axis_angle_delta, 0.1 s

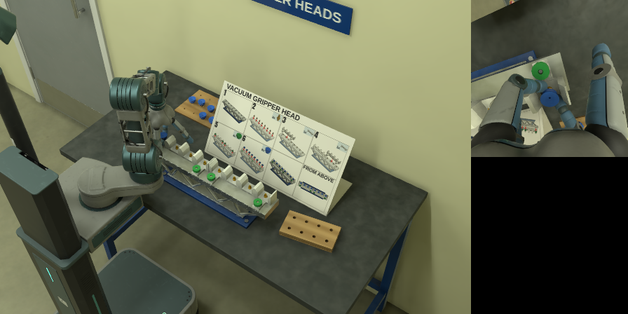R 381 -1 136, 0 0 -100, 90 44 0, 19, tips 0 -19 155, 105 0 153, 0 20 154, -105 0 153. Base. Camera -648 -1170 1579, 55 44 -71, 60 -80 -3

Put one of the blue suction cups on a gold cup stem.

position: 0.1 0.0 0.4; rotation: 0.08 -0.11 -0.99 0.2; gripper: 2.3; thumb: 0.0 -0.1 0.0; index: 0.0 0.0 0.0; middle: 0.0 0.2 0.0; ring: 0.0 0.0 0.0
base: 0.0 0.0 0.0
